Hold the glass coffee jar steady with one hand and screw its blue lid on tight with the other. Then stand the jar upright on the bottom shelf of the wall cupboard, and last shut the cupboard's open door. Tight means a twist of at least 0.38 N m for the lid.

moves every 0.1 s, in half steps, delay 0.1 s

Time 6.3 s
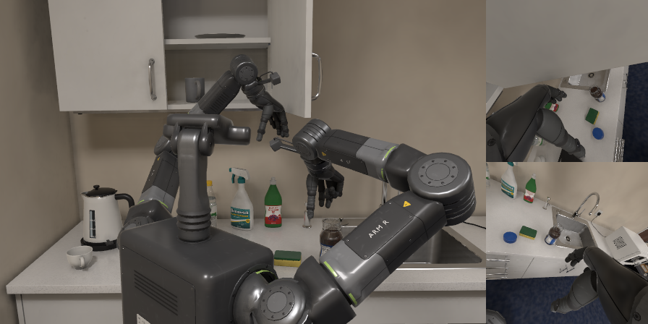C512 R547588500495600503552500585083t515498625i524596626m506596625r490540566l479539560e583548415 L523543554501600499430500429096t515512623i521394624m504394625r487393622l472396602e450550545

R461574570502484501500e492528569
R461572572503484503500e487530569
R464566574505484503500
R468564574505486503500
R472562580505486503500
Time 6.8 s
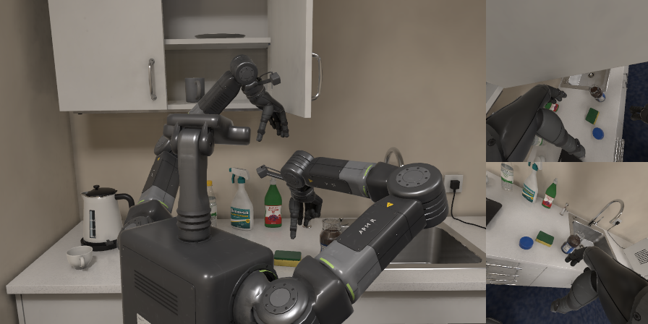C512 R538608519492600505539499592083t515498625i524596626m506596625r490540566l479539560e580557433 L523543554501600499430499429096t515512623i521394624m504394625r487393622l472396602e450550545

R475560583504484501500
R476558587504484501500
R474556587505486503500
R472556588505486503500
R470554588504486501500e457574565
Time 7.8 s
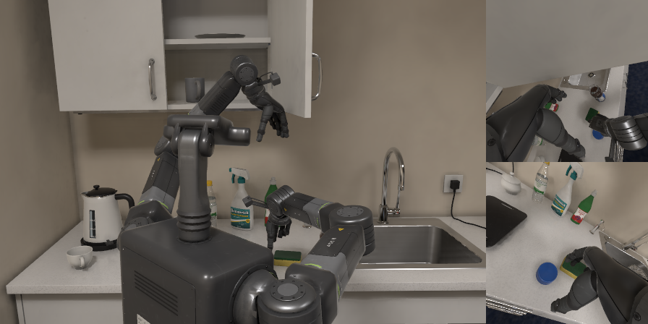C512 R522639565486599506513496599083t515498625i524596626m506596625r490540566l479539560e559587467 L523543554501600498430499429096t515512623i521394624m504394625r487393622l472396602e450550545

R488520531
R497506511502498499500
hold
hold
hold
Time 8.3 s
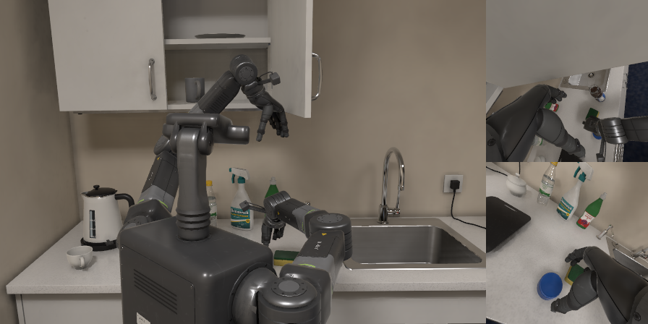C512 R519644573486599507508494600083t515498625i524596626m506596625r490540566l479539560e550592471 L523543554501600499430499429096t515512623i521394624m504394625r487393622l472396602e450550545

hold
hold
R501494496
hold
hold
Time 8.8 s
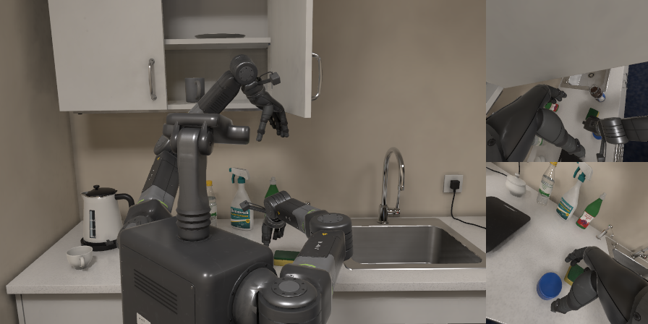C512 R519643573486599507508494599083t515498625i524596626m506596625r490540566l479539560e550592471 L523543554501600499430500429096t515512623i521394624m504394625r487393622l472396602e450550545

hold
R494522500
R489546503
R487564504
R490564503e483554505
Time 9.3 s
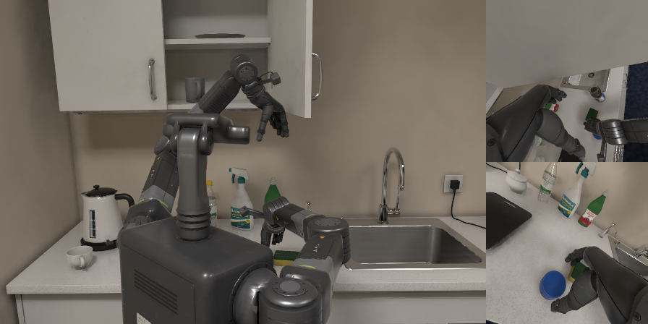C512 R518650574486599507509494599083t515498625i524596626m506596625r490540566l479539560e549594472 L523543554501600499430500429096t515512623i521394624m504394625r487393622l472396602e450550545

R494556502e486550502
R498538501e486532502
R499518498
hold
hold
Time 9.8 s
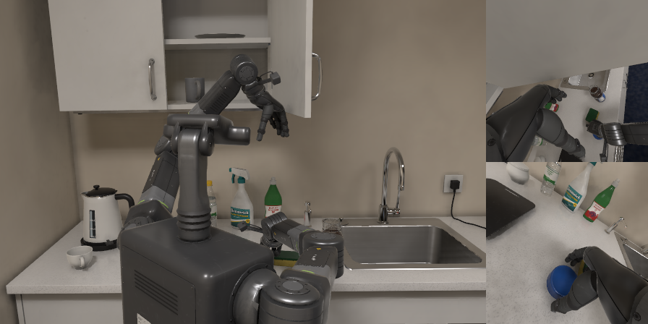C512 R517661574486599507508494599083t515498625i524596626m506596625r490540566l479539560e546603473 L523543554501600499430500429096t515512623i521394624m504394625r487393622l472396602e450550545

hold
hold
Rt500502500i500496500m501495500
hold
Rt500502500m500495500
Rt500502500i500497500m500495500
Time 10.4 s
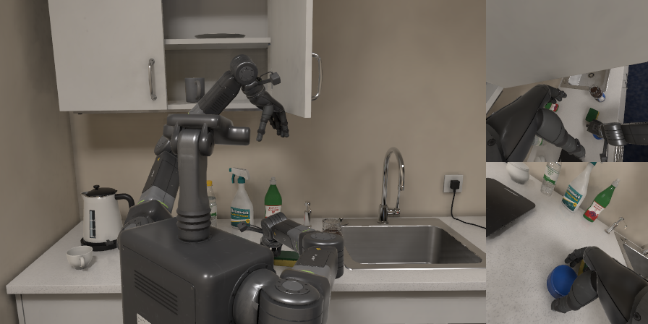C512 R517661574486599507509494599077t515500625i524593626m507591625r490540566l479539560e546603473 L523543554501600499430499429096t515512623i521394624m504394625r487393622l472396602e450550545

Ri500496500m500495500
Rt500502500m500495500
Rt500502499i500496500m500495500
Ri500496500m500495500
Rt500502500m500495500
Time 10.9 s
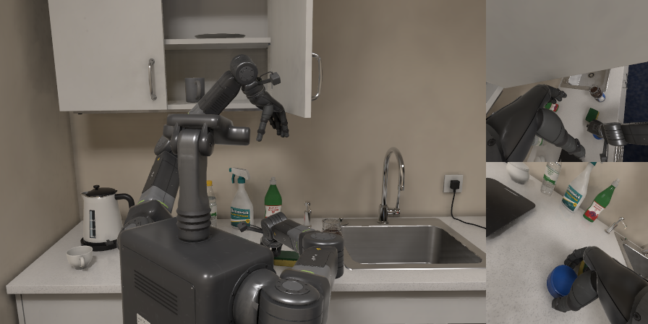C512 R517661574486599507509494599068t515503625i523587626m506584625r490540566l479539560e546603473 L523543554501600499430499429096t515512623i521394624m504394625r487393622l472396602e450550545

Rt500505500i500496500m500495500
Rt500506500i500496500m500495500
Rt499500500i500496500m500500499
R500484494t500499500i500496500
R503460489500498500500i500496500
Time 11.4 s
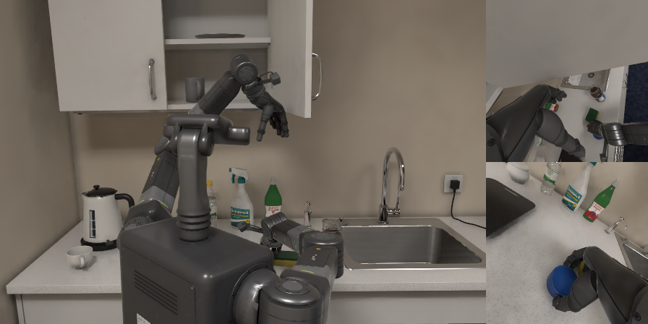C512 R517661574486599507508494599062t515504624i523582626m506581625r490540566l479539560e546603473 L523543554501600499430499429096t515512623i521394624m504394625r487393622l472396602e450550545

R507434483502496499500i500495500m500500501 L501504498500498494500
R511414474500494500500t500510500i500497499m500497500r500500499l500500499 L502518499499494484500e466520519
R520408461500494500500t501529498i499489498m500488498r500500497l500500498 L502534501501490475500e448538528
R528414446500492500500t503545491i498481496m499481494l501500497 L501542504499490469500
R536430431501492502500t504547489i498477495m499479493r500500497 L502546506498488465500
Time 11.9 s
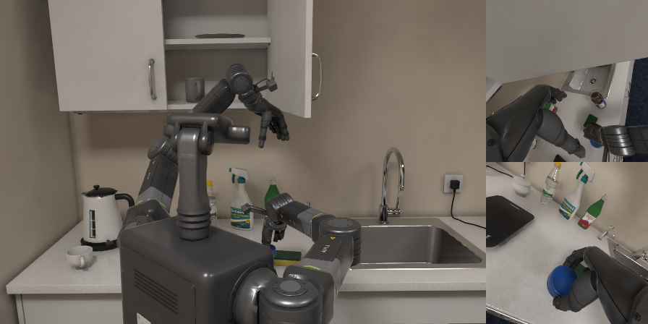C512 R520642568486599507504493600058t515507625i524580625m506580625r490540565l478539558e555594469 L524548555514599499434509426096t515512623i521394624m504394625r487393622l472396602e444554548

R542440423499492502500t504547488i498475495m499476493r500500497l501501497 L504546507497488463500
R546448417498494501500r500500497 L504546507500488465500
R546452411498494501500r500500497l500500498 L502546508500488465500
R546456409498492501500r500500497l500500498 L502546508497488463500
R546458409498492501500 L504548507497488463500
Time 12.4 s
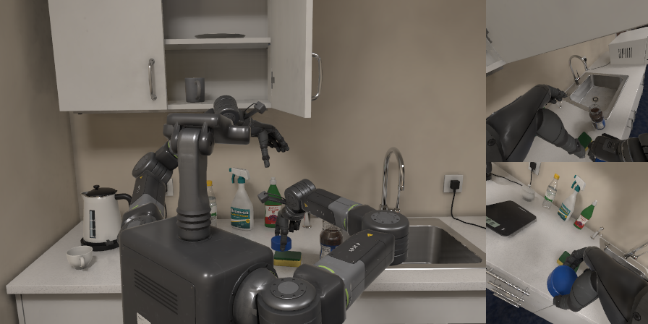C512 R532628548485599506499493600057t515507625i524579625m506579625r490540560l479540555e575585454 L526560558545589502448527419096t515512623i521394624m504394625r487393622l472396602e430570554

R544462411498492501500r500501497l500501498 L506548507498488465500
R546462411498492501500 L509550508498486465500
R548460410498492501500 L511552509498486465500e461542497
R550460410498494501500r500501499l500501498 L511554507498486465500
R550460410498494501500 L511556507495486464500
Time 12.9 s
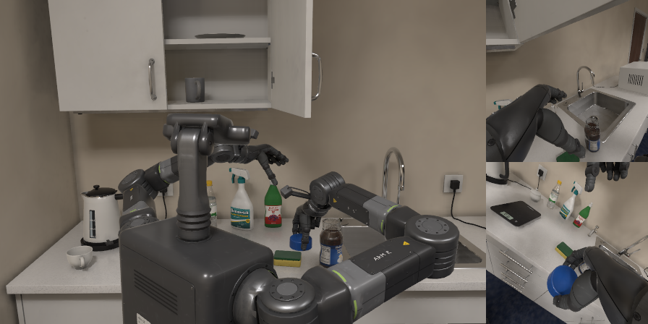C512 R544618526485599505492493599057t515507625i524579625m506579625r490541557l478541552e589582434 L529573561570571507470539413096t515512623i521394624m504394625r487393622l472396602e418583555

R547458413500492500500 L512558507493486464500
R544460418500492500500r499501499 L516564510494486466500
R540464423498494501500 L519568509492484467500
R535472435498496501500 L524572510490482467500
R527478450499496502500 L526574511486482469500e531548507
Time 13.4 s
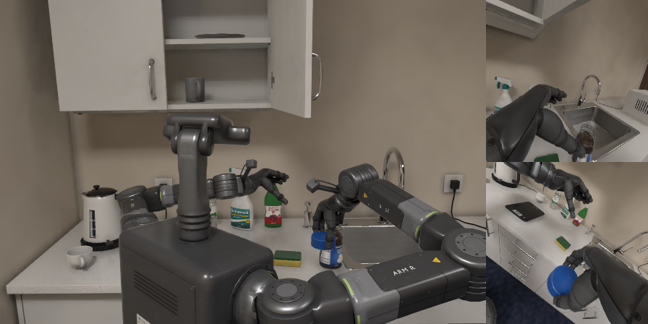C512 R555608505485599505487493599057t515507625i524579625m506579625r490542556l478542551e597581413 L533589564587547515494540408096t515512623i521394624m504394625r487393622l472396602e415595555

R519484465 L531580512484484469500e539550505
R507492483498498501500 L538584514481482472500e549556504
L543590516478482475500e561562501
L547596517474482476500
L547596517473484479500e563586487
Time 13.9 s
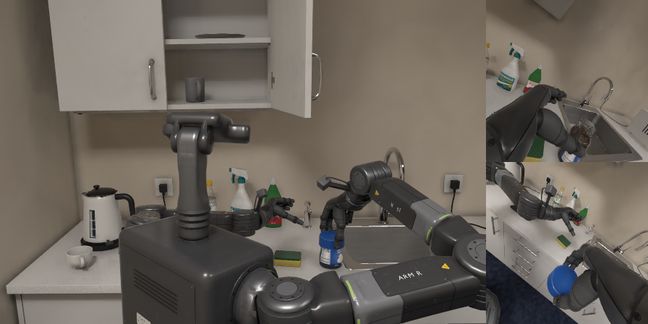C512 R558606499484599504485494599057t515507625i524579625m506579625r490542556l478542551e598581406 L543611569593527523517523404096t515512623i521394624m504394625r487393622l472396602e426609556

L546588513473484481500e559602474
L539578511478486484500e550598464
L531564512481488487500e541580463
L519542509487492491500e527552473
L509518503
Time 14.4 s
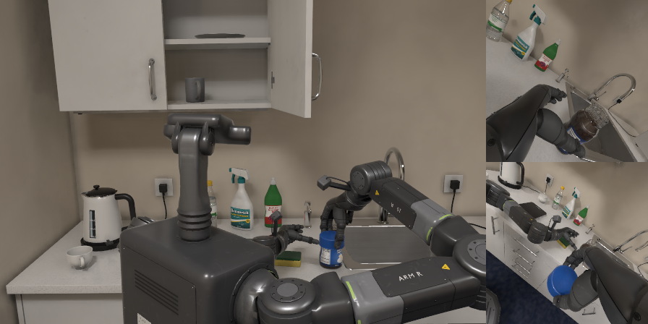C512 R558606499484599504485494599057t515507625i524579625m506579625r490542556l478542551e598581406 L554631574594519529530499405096t515512623i521394624m504394625r487393622l472396602e440632549

R499498498
L498498499
hold
L502498499
L521504506e521520487
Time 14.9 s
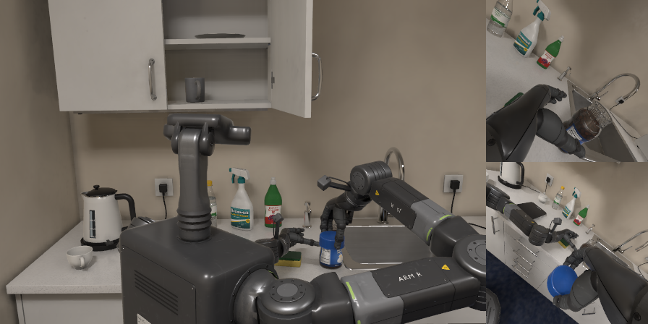C512 R558606499484599504485494599057t515507625i524579625m506579625r490542556l478542551e598581406 L554632574594518530531498405096t515512623i521394624m504394625r487393622l472396602e442635548

L541514513e540540473
L560524520e559548461
L571524522e571542458
L571520522e574536455
L562516519e568522463
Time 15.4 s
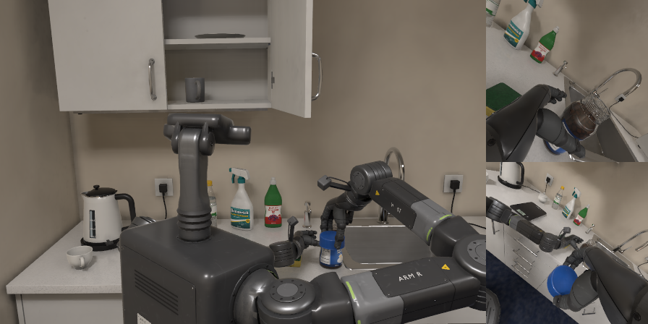C512 R558606499484599503485494599057t515507625i524579625m506579625r490542556l478542551e598581406 L568637579594518530531498405096t515512623i521394624m504394625r487393622l472396602e453644541

L548510515e552506478
L534504511e539496490
L518502505e522496496
Le508498498
L498496499
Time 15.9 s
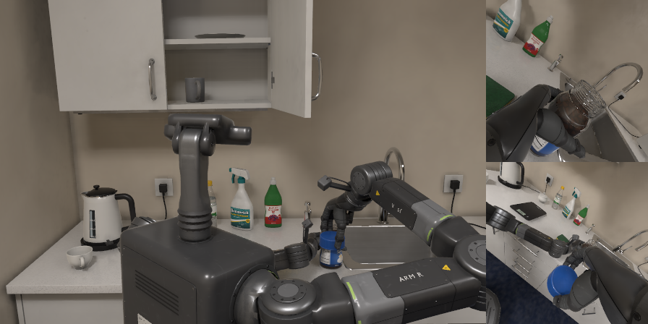C512 R558606499484599504485494599057t515507625i524579625m506579625r490542556l478542551e598581406 L578640582594518530531498405096t515512623i521394624m504394625r487393622l472396602e465646536

hold
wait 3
L498496499
L496494499
hold
hold
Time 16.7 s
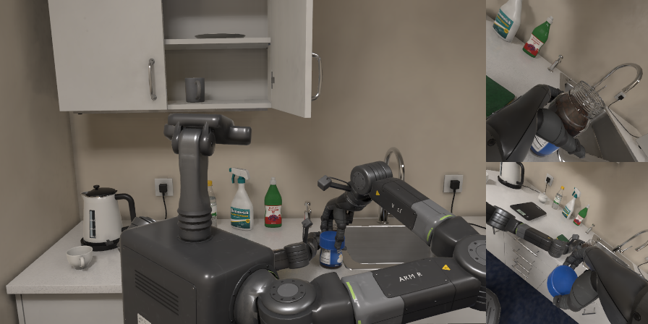C512 R558606499484599504485494599057t515507625i524579625m506579625r490542556l478542551e598581406 L578640582594518530531498405096t515512623i521394624m504394625r487393622l472396602e465646536

hold
Lt500496501i500505501m500505500r500505500l500503502
hold
Li500505501m500505500r500505500l500503502
Lt500493500i500506500m500505500r500505500l500504502
L499498498t500494500m500505500r500505500
Lt500494500i500504500m500505500r500505500l500503501
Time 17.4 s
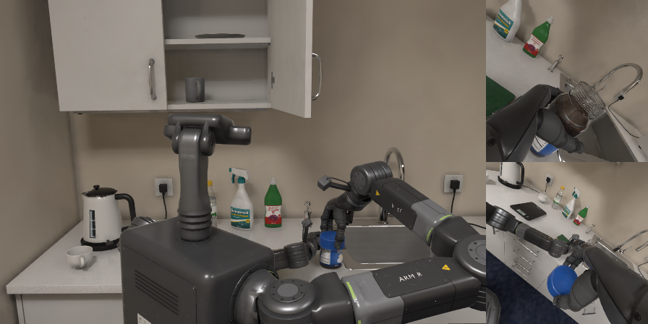C512 R558606499484599504485494599057t515507625i524579625m506579625r490542556l478542551e598581406 L578640582594518530531498405088t515505624i521403626m504401625r488401622l472401605e465646536

Lt500495500i500505500m500505500r500505500
Ri497475494m501477493r500501500 Lt500494500i500505500m500505500r500505500
Lt500494500m500505500r500505500l500504502
Lt500498500i500505500m500505500r500505500l501509504
Lt499500500i500505500m500505500r500505500l501514503
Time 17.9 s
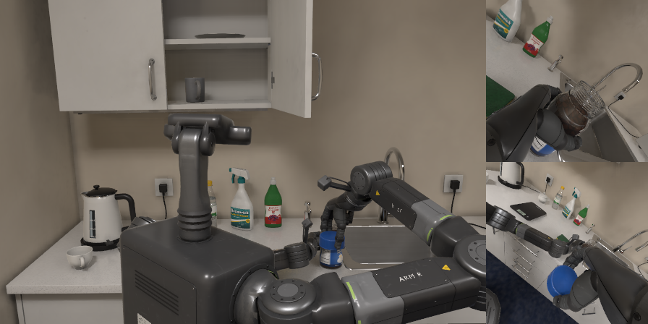C512 R558606499484599504485494599057t515507625i524579625m508579625r490543556l478542551e598581406 L578640582594518530531498405073t515497624i521410625m504409625r488408622l472404607e465646536

Lt500501500i500505500m500505500r500505500l501510502
Li500499500m500505500r500505500l500502500
Lm500505500r500505500l500498500
Lm500505500r500505500
Lm500501500r500501500
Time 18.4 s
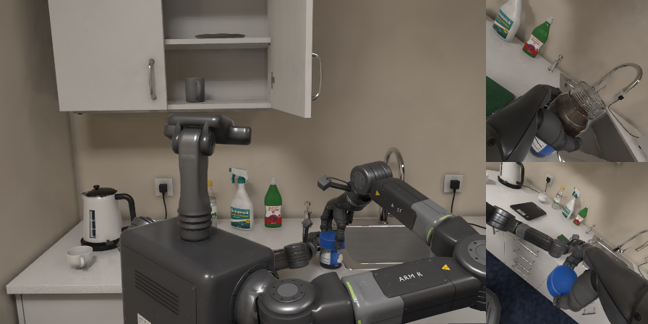C512 R558606499484599504485494599057t515507625i524579625m508579625r490543556l478542551e598581406 L578640582594518530531498405071t515499624i521411625m504416625r488415622l473412609e465646536

Lt500481500i500509500m500504499r500502500l500502501
Lt502463496i500519499m500508498r500504500l500503501
Lt503451490i499525497m500513497r500507499
Lm500514497r500508499
Lt503454489i499526496m500517496l500503501
Lr500508499
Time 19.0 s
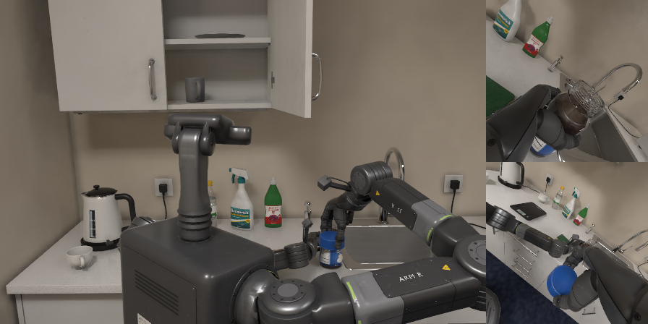C512 R558606499484599504485494599057t515507625i524579625m508579625r490543556l478542551e598581406 L578640582594518530531498405062t516492624i521414625m504416625r488415621l473412609e465646536

hold
Lt502455490m501517497
hold
L497494497
L495476491
Rt505547487 L494456479
L488444452499508498500e485492513
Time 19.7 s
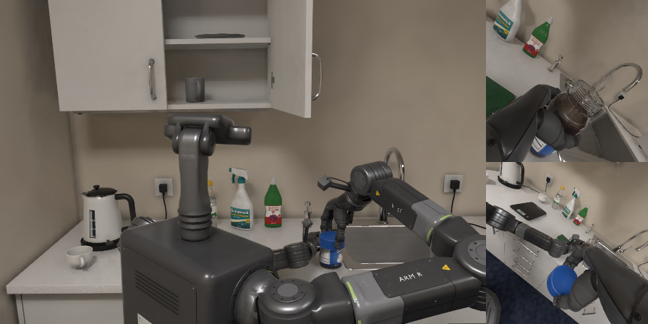C512 R558606499484599503485494599057t515507625i524579625m508579625r490543556l478542551e598581406 L578639582594519530531498405062t516492624i520414625m504417625r487416621l472412610e465646536

L479452423500518500500t501455489r501508499l501502500e467498514
L475474403500528500500e453508510
L475492395502532499500e449512505
L475502390502536499500e449512503
L475504390500536500500l501503501e451510502
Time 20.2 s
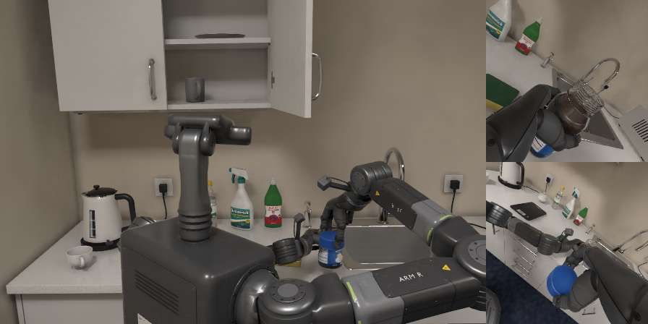C512 R558606499484599504485494599057t516507625i524579625m508579625r490543556l478542551e598581406 L573631562597518514514498401062t515492624i520415625m504417625r487416621l472412609e456647538

R499502498 L473504391500536500500e454508501
R499504498500498500500 L473504389499534498500e460504499
R499508498 L475502389499534498500e466502500
R499510498500496500500 L477502388500536500500e473502500
R498512499498496501500 L478506385500536500500e479504500
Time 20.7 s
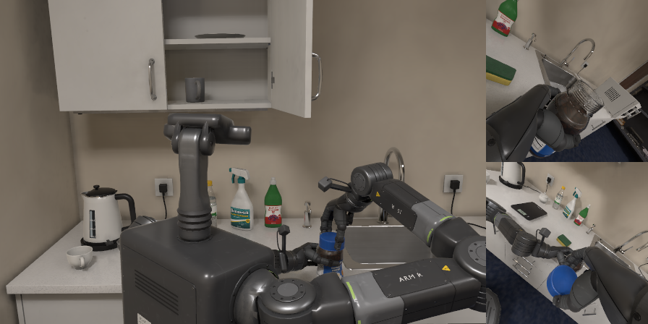C512 R558607499484599503484494599057t516507625i524579625m508579625r490543556l478542551e598582406 L566633533597518484484498401062t515492624i520415625m504417625r487416621l472412610e445649538

R498512501498496501500 L478506385500536500500
R499512502498496501500 L478504394500534500500
R498512501 L478500406500530500500
R498508501500498500500 L482498426500524500500e498498501
R498504501500498500500 L488498445500516500500t501455490i501526497m501517496l501502500e501496504
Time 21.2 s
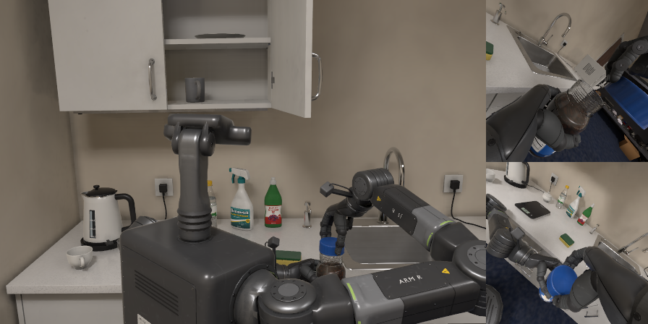C512 R559611500484599501481495598057t516507625i524579625m508579625r490543556l478542551e598584406 L560635504588518456456498410062t515492623i520415625m504417625r487416621l472413610e441651536

R498502501 L493498471500510500500
Rm498478494 L497496489
hold
hold
Ll500504501
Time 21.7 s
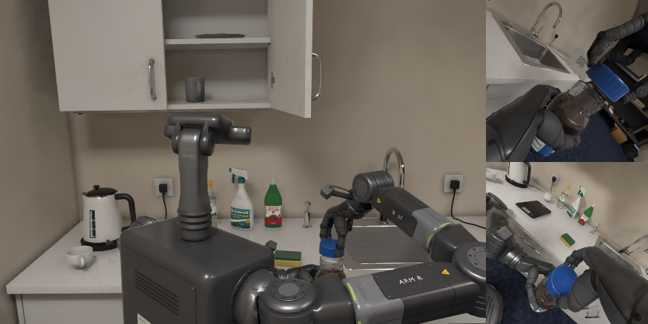C512 R559612500483599501480495598057t516508625i524579625m506579625r490543556l478542551e598585407 L559635497584517449448497414062t514492624i521415625m504417625r488416621l473412609e441650537

hold
hold
R498498499
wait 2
R499500498499500502500
R502504499496500507500
R507508502495500512500
R507508502498500513500
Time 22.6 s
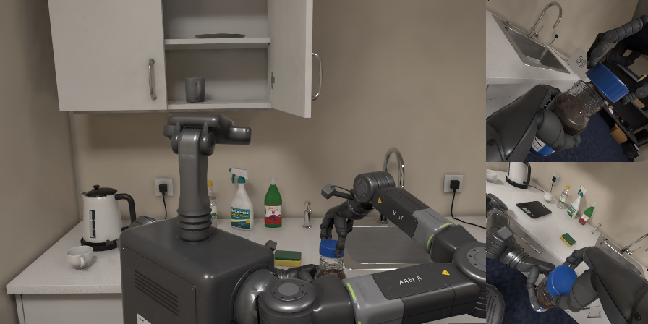C512 R559612500481598500480496598057t516508625i523579625m506579625r490543556l478542551e598585407 L558635497584517449448498414062t514492624i521415625m504417625r488416621l473412609e441650537

R506508500498500513500
R504510499497500511500t503546488
R502510499499500511500 Lt503455490r500508500l499503501
R498506499500500506500
R491502497499500502500
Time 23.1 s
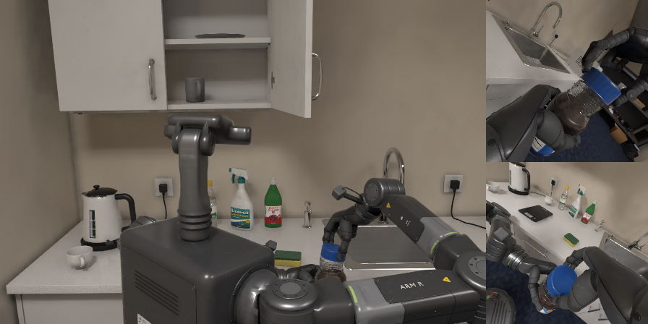C512 R560615500470595498480496598057t516507625i523579625m506579625r490543556l478542551e599590407 L559635497584517449448497414062t514492624i521415625m504417625r488416621l473412609e441650537

R488500495
R488500495
R490500495501500498500t502546488i498475495
R491502497502500493500
R493506498503500489500 L500496500501500502500
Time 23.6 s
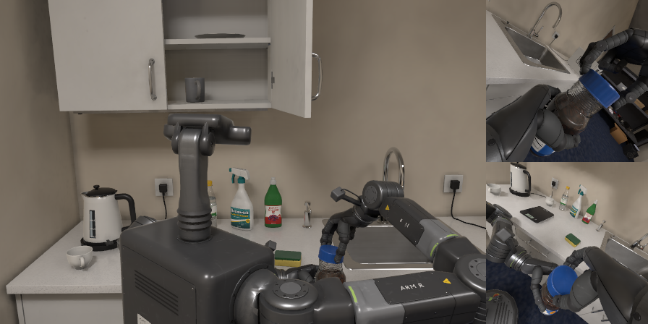C512 R558616500470595498481496598057t515508625i523579625m506579625r490543556l478542551e599590406 L558635497584517449449498414062t514492623i521415625m504417625r488415622l472412609e441650537

R495508497502500487500
R497508497502500485500
R497510497504500484500 L498492499
R497514497502500487500 Lt504455490l501502500
R497518497
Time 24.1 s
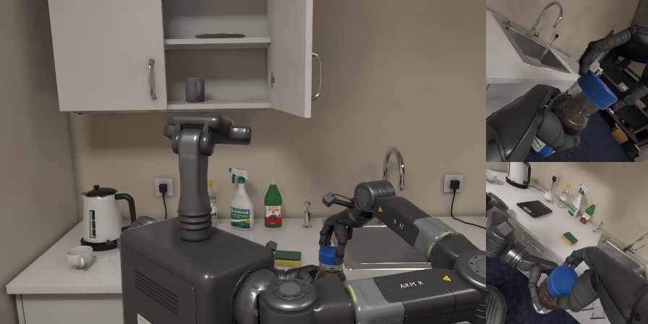C512 R558617500481598501480495598057t514508624i524579625m506580625r490543556l478542551e599588406 L559636497584518449449497414062t514492623i520415625m504417625r487416622l472413609e441650537

R499496498498500501500 L498496499500500500500
hold
hold
Lr500508499l499503501
hold
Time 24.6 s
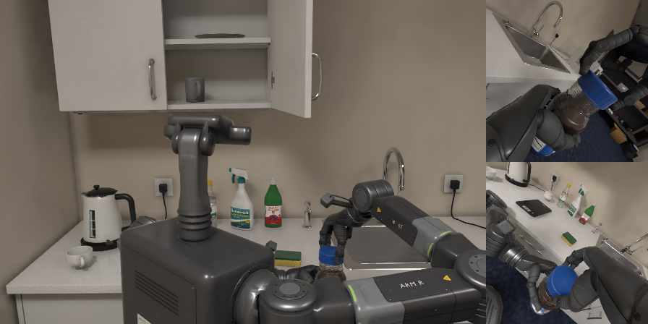C512 R558617500483598502480495598057t514508624i524579626m506580625r490543556l478542551e599588406 L559636497584517449449497414062t515492624i520415625m504417625r487416622l473413609e441651536

hold
R497500497501500496500
R494498493507500489500
R493496490512500486500
R490496488516500485500
R491500492516500485500
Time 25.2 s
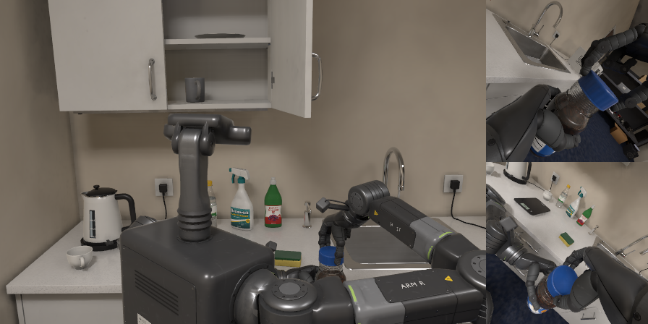C512 R558617499490599508480490597057t514508624i524579626m506580625r490543556l478542551e599587404 L559636497584517449449497414062t515492624i520415625m504417625r487416622l472413609e441651536

R498502499
R502502506t505546487i497475494m500477493
R505502509498500501500
R504504507497500503500
R504504505493500506500
